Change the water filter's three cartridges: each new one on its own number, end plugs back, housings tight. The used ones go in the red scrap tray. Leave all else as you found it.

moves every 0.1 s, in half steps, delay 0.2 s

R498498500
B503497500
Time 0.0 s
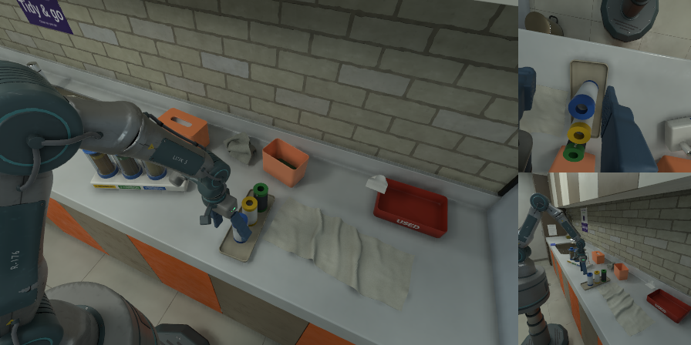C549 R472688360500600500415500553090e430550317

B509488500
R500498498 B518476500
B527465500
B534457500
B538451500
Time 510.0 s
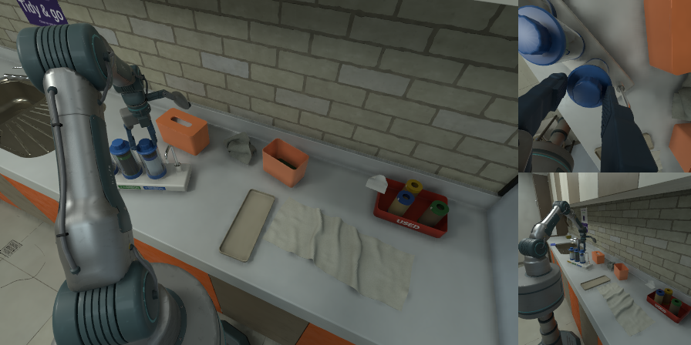C549 R405674437500600500589500547056e423555360

R495498503500464500500
R493498505500454500500
R491498506500442500500
R489496506502432500500
R486496507502424502500
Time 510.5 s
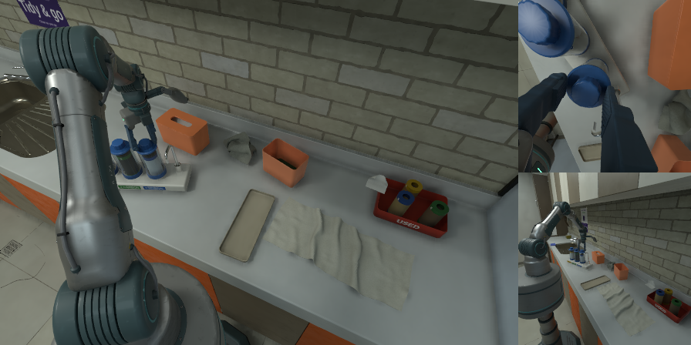C549 R404674439501600500575500566056e423557361

R485494505500420502500
R483496503500418500500
R482498498502416500500
R480498496502416500500
R481496492500418500500
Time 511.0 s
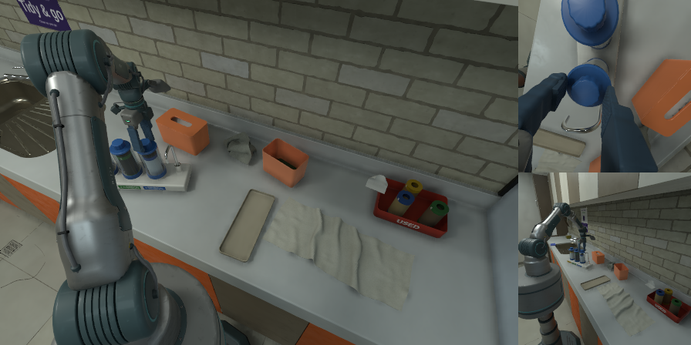C549 R401674441500600500518500598056e421558362

R482496490500418500500
R484498488500418502500
R484496486500416502500
R487496485500416502500
R487496483500418500500
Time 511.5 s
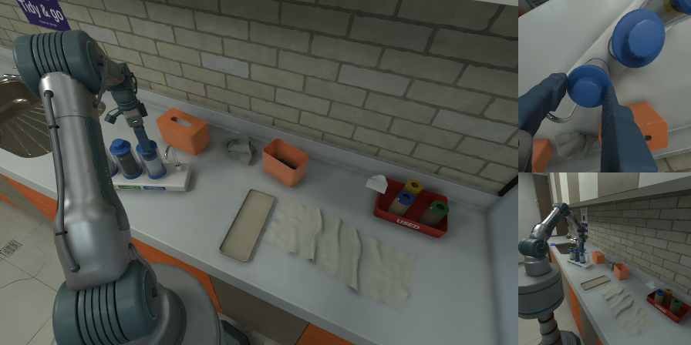C549 R396674440501600500448500585056e419558362

R490498481500418500500
R492498478500418500500
R496496479500418502500
R499496477500418500500
R503496478500416500500
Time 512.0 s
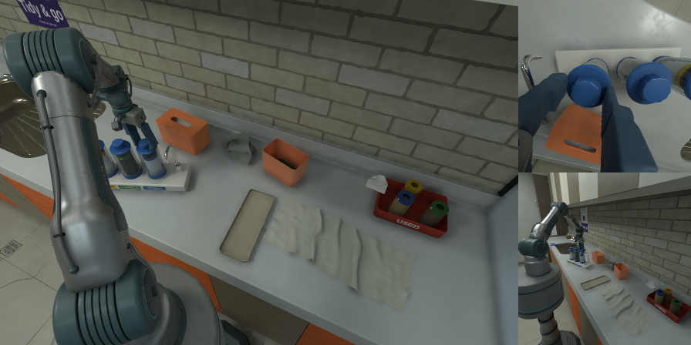C549 R393674436500600500404500528056e417557360

R505498477500416500500
R509496479498418500500
R510496480498418500500
R512496482500416500500
R514498483500416500500
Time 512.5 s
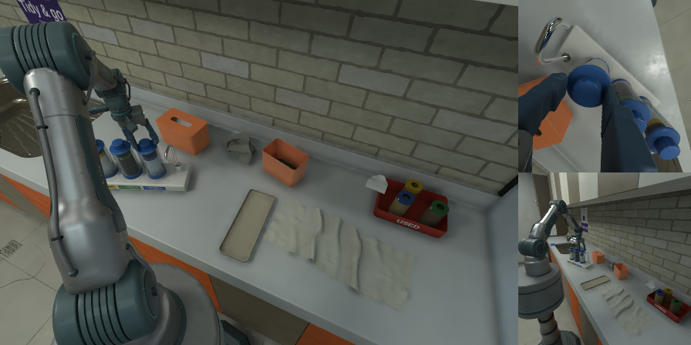C549 R393674432500600501407500463056e418553357

R515496485500418500500
R517496487498418500500
R519496490498418500500
R520498492500416500500
R520498494500420500500
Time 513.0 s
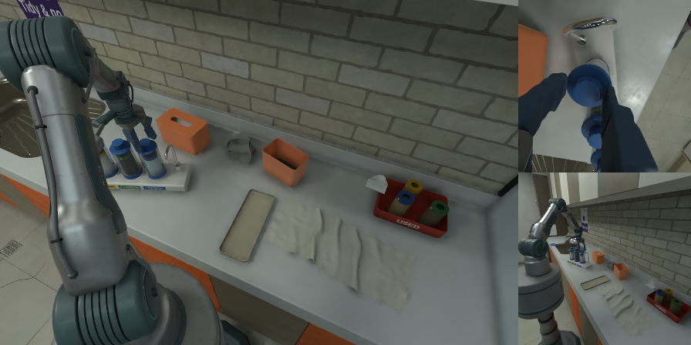C549 R397674428499600500462500408056e420551355

R519498496500426498500
R516498499500436498500
R512498501500448500500
R510496500500460500500
R508496500500470500500
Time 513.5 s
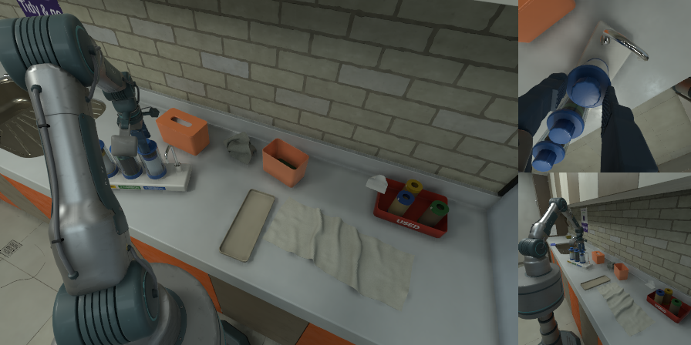C549 R401674427500600500528500404056e422550355

R504496501500480498503
R500498502500490500503
R497498503500498500494
R497498503
R498496502
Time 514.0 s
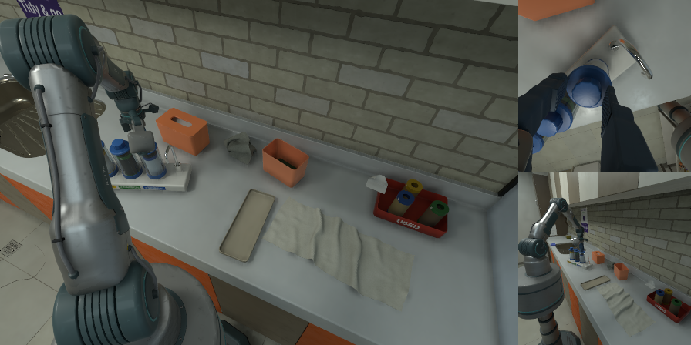C549 R403674428500600499550499413056e422551356

R498496500502500500496
R500496498502500500488
R500496498
hold
hold
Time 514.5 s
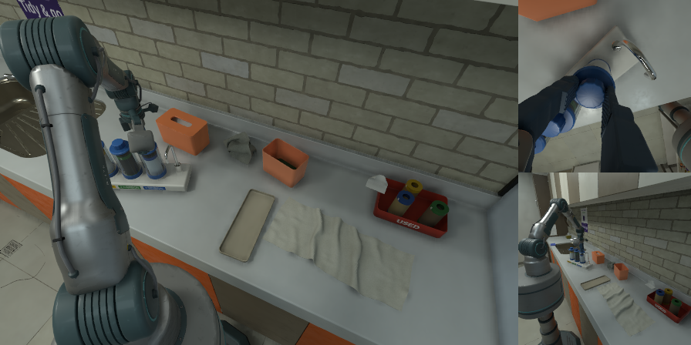C549 R402674430500600500550500413041e422551356

R500496498500500500490
R500496498500500500490
R500496498500500500490
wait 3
R499496496500506500500
R499496496500514500500
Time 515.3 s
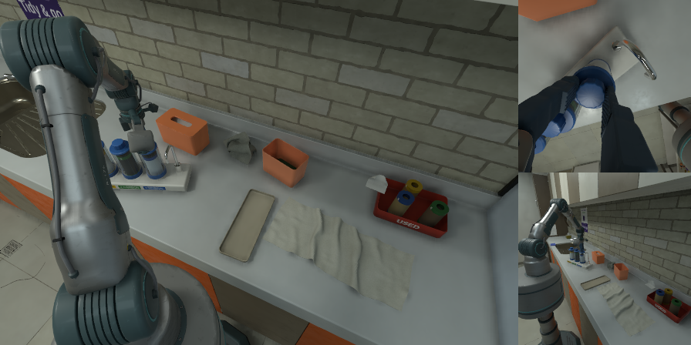C549 R402674430500600500550500413040e422551357

R497496495500522500500
R495496495500528500500
R495496495500536500500
R493496494500542500500
R491496496500550500500
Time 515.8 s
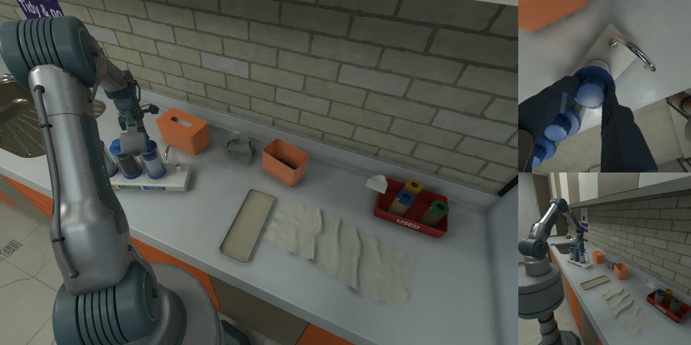C549 R401674429500600500535500406040e422551356

R491496496500558500500
R490496498500560500500
R490496498500560500500
R492498500502560500500
R492498500502562500500
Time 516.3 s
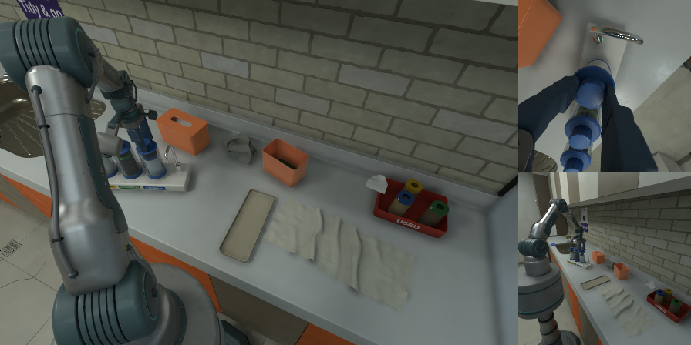C549 R399674429500600499488500401040e420551356

R491496502502562500500
R493496503502562500500
R493496505502560500500
R495496505502560500500
R495496505502560500500
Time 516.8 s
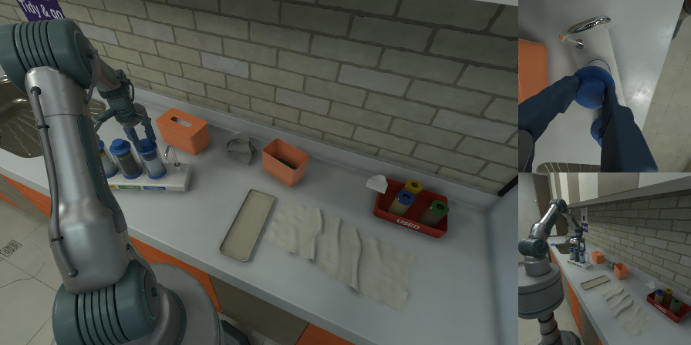C549 R396674430500600499438500421040e419552357

R497496505502562500500
R497496505502562500500
R498496508502560500500
R498496508502560500500
R500496508502562500500
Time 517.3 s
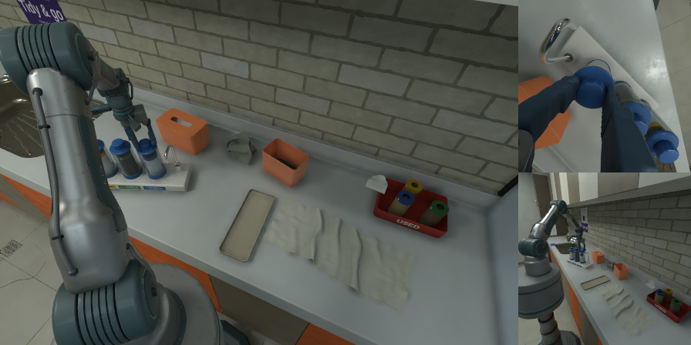C549 R395674432500600499407500464040e418554358

R500496508502562498500
R502496509502560498500
R505496507502560498500
R505496507502560498500
R507498508502560498500
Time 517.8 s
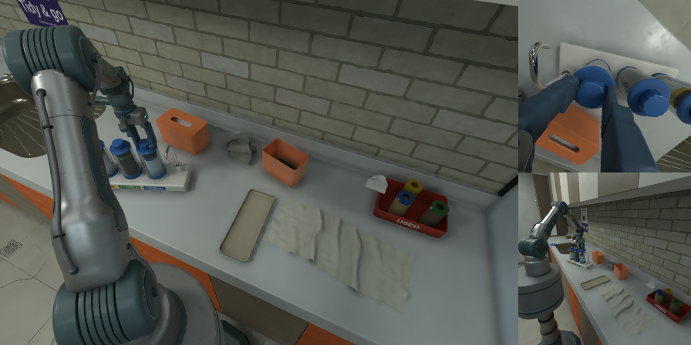C549 R394674435499600499401500512040e418556359

R507498506500560498500
R507498506500562498500
R509496506500562498500
R509496504500560498500
R510496502500560498500
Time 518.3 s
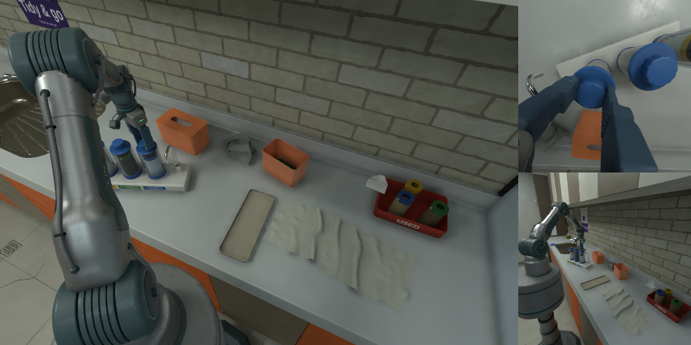C549 R395674437499600500425500566040e419557361

R512496503500560498500
R512496501500560498500
R513496499500560498500
R513496499500560498500
R513496497500562498500
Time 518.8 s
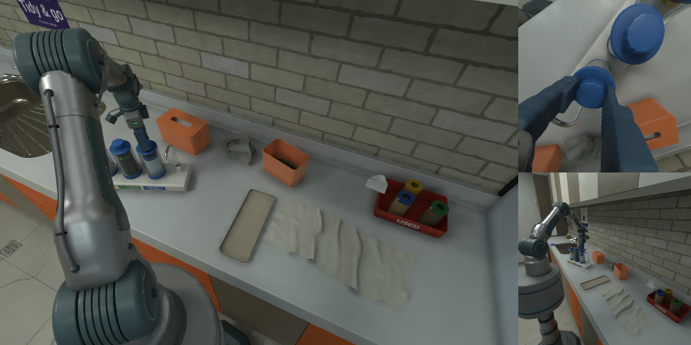C549 R398674439499600500468500595040e420557361

R513498495500562498500
R513498495498560500500
R514496493498560500500
R512496492498560500500
R512496490498560500500
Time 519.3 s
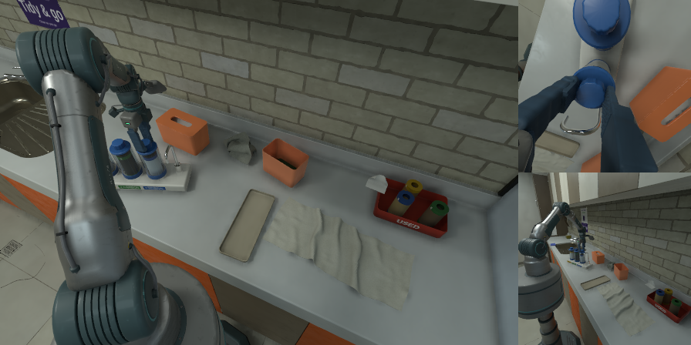C549 R400674439500600501522500598040e421557361

R510496490498560500500
R511496488498560500500
R508496490498554500500
R506496489498548500500
R506496491498540500500
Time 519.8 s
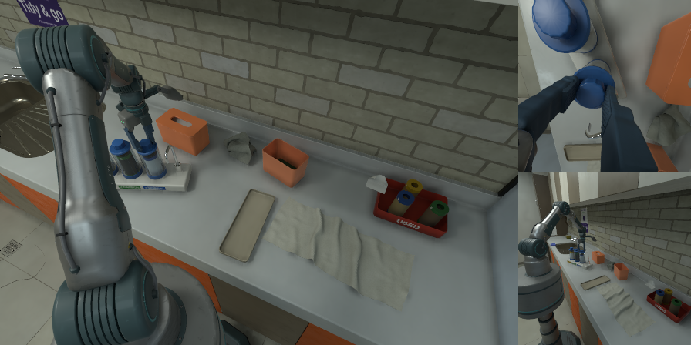C549 R403674438500600501569500573040e422556361

R504496491498532500500
R504496493498524500500
R504496493500518500500
hold
hold
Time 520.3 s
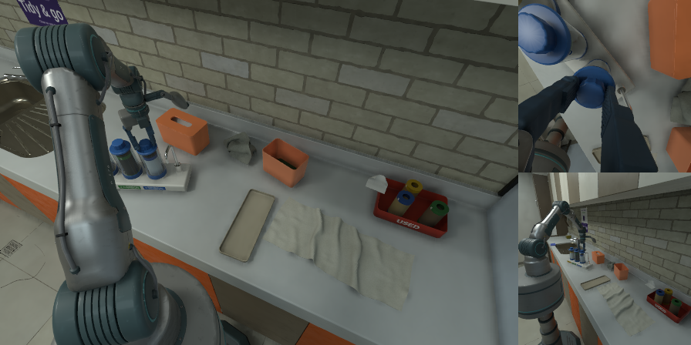C549 R404674436500600500587500549040e423555360

hold
R501496496500500500514
R501496496500500500506
hold
hold
hold
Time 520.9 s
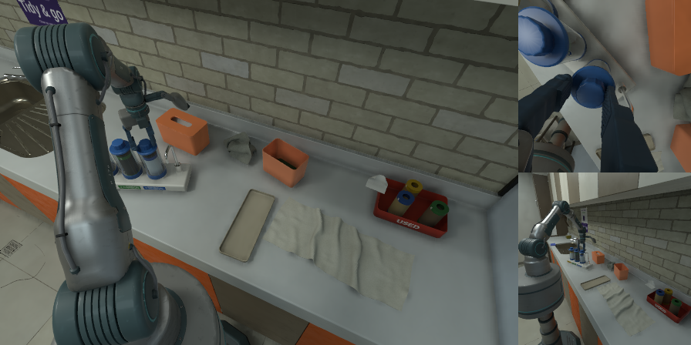C549 R404674436500600500589500546054e423555360

hold
R500498498500500500510
R502498498
R504498499
R506498499
R506498499
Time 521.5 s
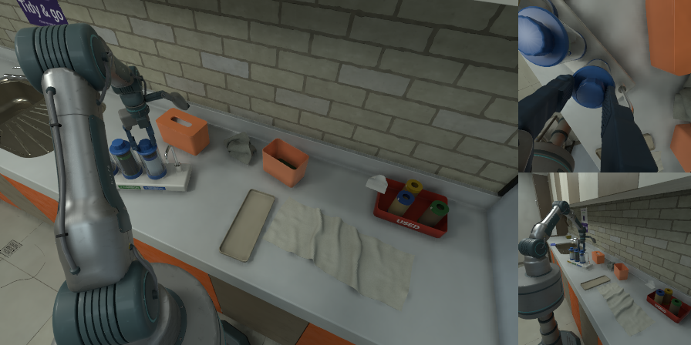C549 R404674436501600500589500546058e423555360

R506498499
R506498499500496500500
R502498500500486500500
R498496502500474500500
R495496505500464500500
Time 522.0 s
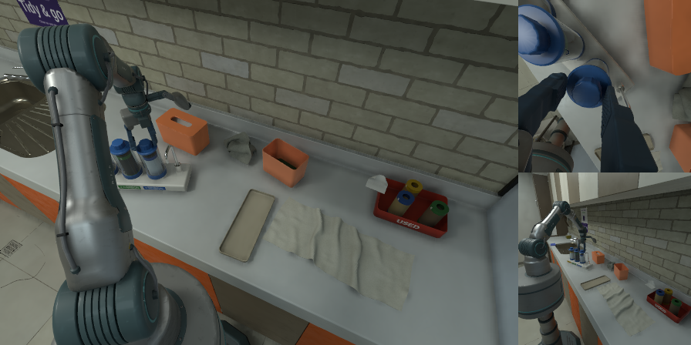C549 R405675437500600500588500547056e423556361

R494496507500454500500
R492496507500444500500
R489496506500434500500
R486496507502424502500
R485496505502418502500
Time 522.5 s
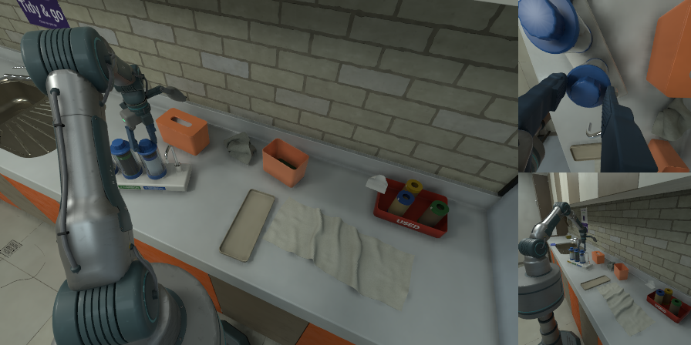C549 R404675439501600499567500574056e423557362

R484496501500416500500
R482496498500418500500
R480498496500418500500
R481498494502418502500
R482498490502416502500
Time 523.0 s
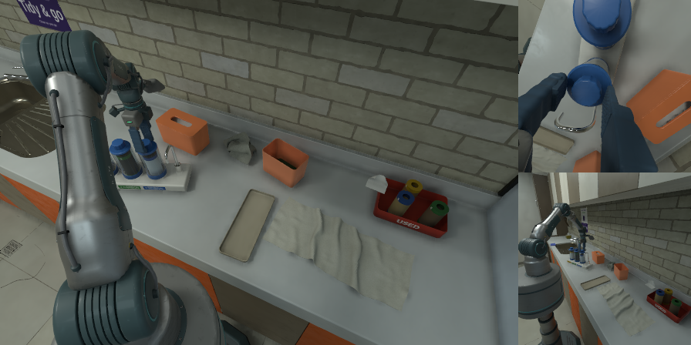C549 R400674441501600500504500600056e421559363

R484496488500416500500
R484496486500416500500
R485496485500418500500
R488496481500418502500
R492494480500418502500
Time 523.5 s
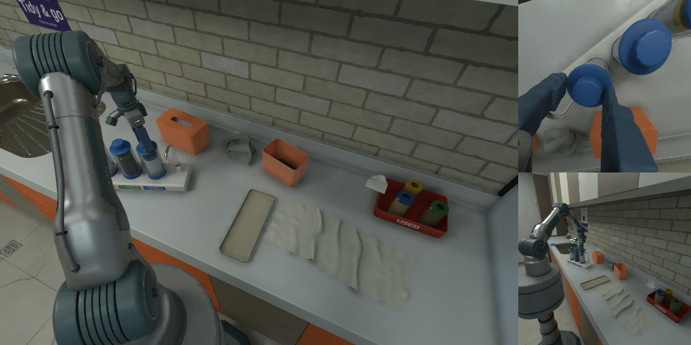C549 R395675439501600500435500576056e418559362

R496496479500418500500
R496496479500418500500
R499496477500416500500
R501496478500416500500
R505496477500418500500
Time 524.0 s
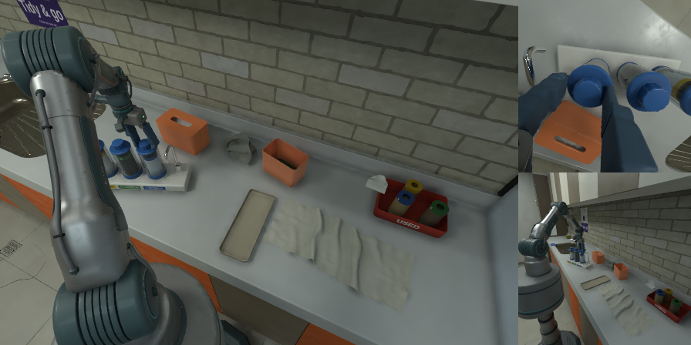C549 R393674435500600500401500514056e417556359

R507496479498418500500
R509496479498418500500
R512498482498416500500
R514498483500416500500
R517498485500416500500
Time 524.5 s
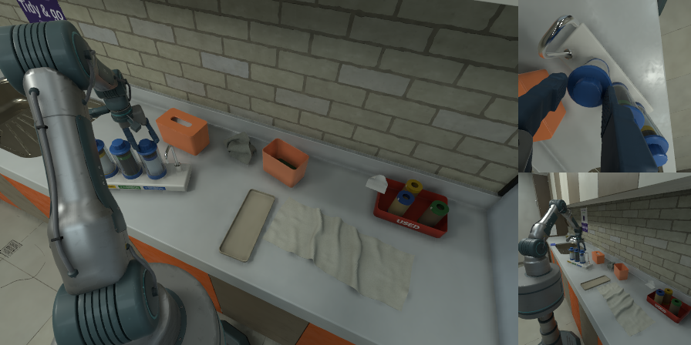C549 R394674430500600500417500444056e418553357

R517496487500418500500
R519498490498418500500
R520498494500418500500
R519498496500420500500
R519496498500426498500
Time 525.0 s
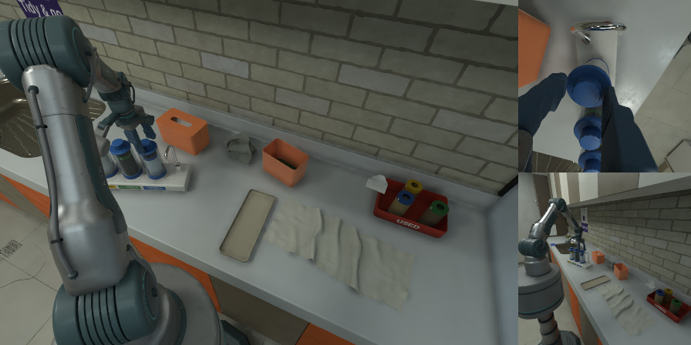C549 R398674428499600500476500403056e420551355

R515496499500436498500
R512496501500448500500
R510496500500460500500
R508498500500470500500
R504498499500480498503
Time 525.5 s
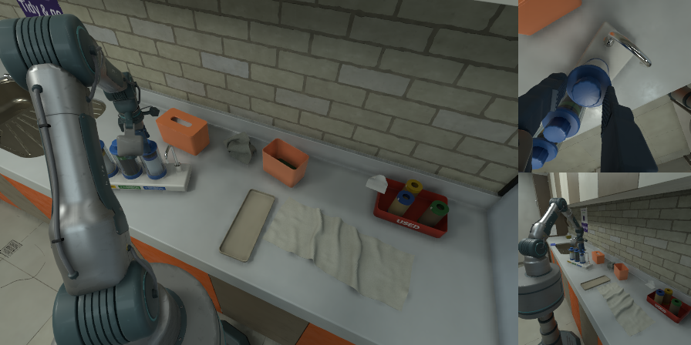C549 R402674428500600500536500407056e422550356

R500498500
R498498502500498500494
R497498503
R499498504500500500487
hold
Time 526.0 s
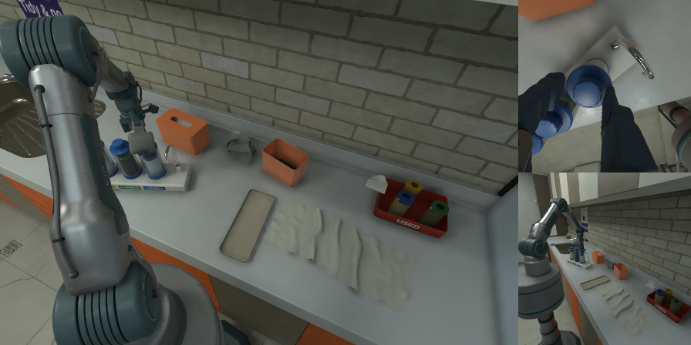C549 R402674429500600499550500413059e422551356

R498498498502500500491
hold
hold
R501496496500500500500
R501496496500500500490
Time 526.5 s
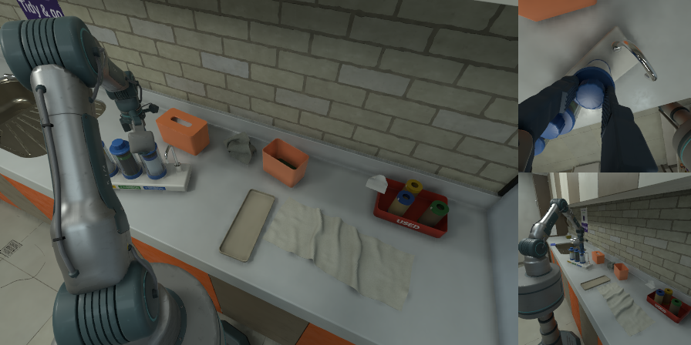C549 R402675430500600500550500413041e422551357

R501496496500500500490
R501496496500500500490
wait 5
R499496496500506500500
R497496495500514500500
R495496493500522500500
